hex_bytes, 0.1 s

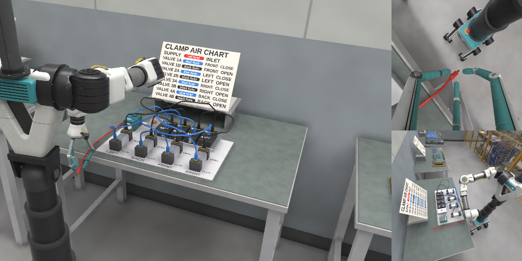R -471 985 1411, -5 99 -16, -98 -8 -19, 35, tips 0 -24 200, 21 12 199, -21 12 200. Base. Camera 1803, 2 48 87, 100 -5 0

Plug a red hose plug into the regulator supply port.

7F97FC7E17D483D7FCCC4800800800800800800800800800800800800
